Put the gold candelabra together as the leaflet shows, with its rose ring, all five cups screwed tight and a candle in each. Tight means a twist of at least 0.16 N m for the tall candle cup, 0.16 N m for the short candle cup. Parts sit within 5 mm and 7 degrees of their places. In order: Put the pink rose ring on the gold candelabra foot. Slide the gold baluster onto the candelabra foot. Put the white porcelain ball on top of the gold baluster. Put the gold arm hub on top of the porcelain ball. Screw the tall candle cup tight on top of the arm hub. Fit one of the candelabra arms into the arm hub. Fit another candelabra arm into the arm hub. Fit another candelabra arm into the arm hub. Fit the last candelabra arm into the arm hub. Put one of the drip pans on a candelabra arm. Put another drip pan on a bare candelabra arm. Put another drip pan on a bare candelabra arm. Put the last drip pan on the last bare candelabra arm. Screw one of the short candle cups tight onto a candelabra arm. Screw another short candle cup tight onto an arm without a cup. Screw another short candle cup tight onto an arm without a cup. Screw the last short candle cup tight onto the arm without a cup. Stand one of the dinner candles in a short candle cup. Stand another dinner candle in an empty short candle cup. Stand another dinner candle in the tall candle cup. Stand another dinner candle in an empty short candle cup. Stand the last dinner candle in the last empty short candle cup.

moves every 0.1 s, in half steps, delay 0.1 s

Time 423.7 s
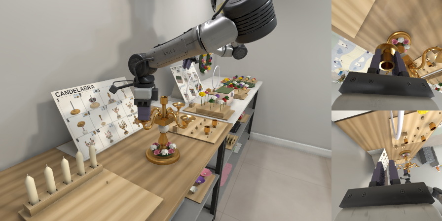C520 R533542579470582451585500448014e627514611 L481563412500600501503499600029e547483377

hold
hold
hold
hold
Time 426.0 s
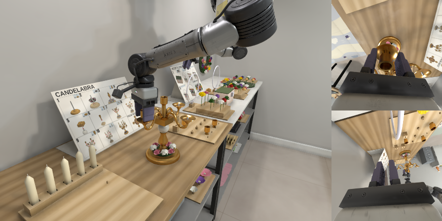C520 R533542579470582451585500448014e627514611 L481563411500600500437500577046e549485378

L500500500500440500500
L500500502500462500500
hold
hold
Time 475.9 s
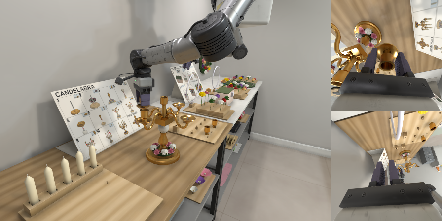C520 R533542579470582451585500448014e627513611 L476563450501600499449502586046e532497395

L502500500498434502500
L500500500498436500500
L500500500500436500500
L500500500500434502500
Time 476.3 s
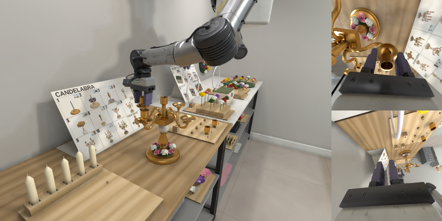C520 R533542579470582451585500448014e627513611 L476563450501600498416502554046e534500396

L500500500498434502500
L500500500498434500500
L498500502500436500500
L500500500500436502500
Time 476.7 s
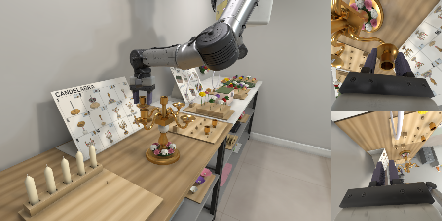C520 R533542579470582451585500448014e627513611 L476563450502600498401502510046e536503398

L500500500498434502500
L500500500498434500500
L500500500498434500500
L500500500498436502500
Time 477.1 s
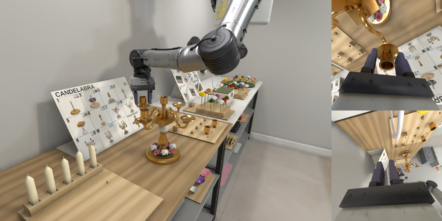C520 R533542579470582451585500448014e627513611 L476563450502600498407501464046e539507401

L502502500498436502500
L500500500500434500500
L500500500500434500500
L500500500498436502500
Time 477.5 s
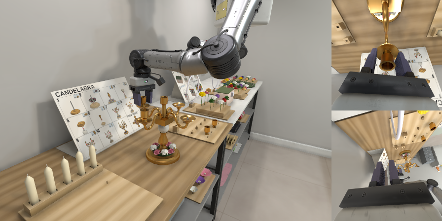C520 R533542579470582451585500448014e627513611 L476563450502600498432500426046e541511404

L502502500498446502500
L500500500500468500500
hold
hold
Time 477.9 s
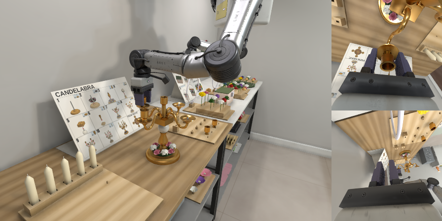C520 R533542579470582451585500448014e627513611 L476563450503600498458500409046e543513406

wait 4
L500500500500500500496
hold
hold
hold
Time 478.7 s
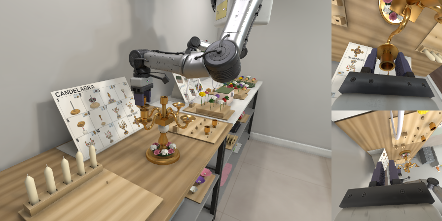C520 R533542579470582451585500448014e627513611 L476563450503600498458500409043e543513405

L500500500500500500496
hold
L500500500500500500496
hold
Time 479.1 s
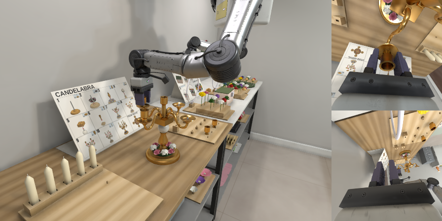C520 R533542579470582451585500448014e627513611 L476563450503600498458500409035e543513405

L500500500500500500496
hold
L500500500500500500496
hold
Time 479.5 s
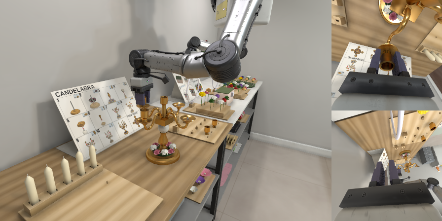C520 R533542579470582451585500448014e627513611 L476563450503600498458500409029e543513405

L500500500500500500496
hold
L500500500500500500496
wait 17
L500500500500512500500
L500500500500542500500
L500500500502570500500
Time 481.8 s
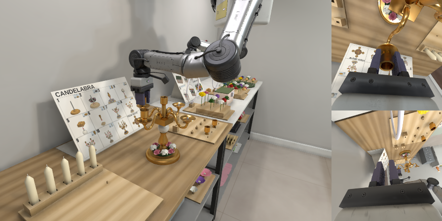C520 R533542579470582451585500448014e627513611 L476563450503600498448500415029e542512405

L500500500502584500500
L500500500502586498500
L500500500500584498500
L500500500500584498500
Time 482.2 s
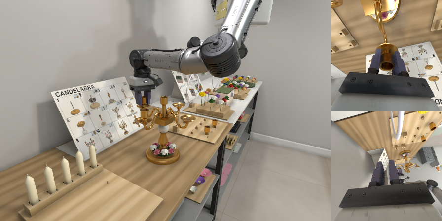C520 R533542579470582451585500448014e627513611 L476563450502600498409501459029e539507400

L500500500502584498500
L500500500502584498500
L500500500502584498500
L500500500502584498500
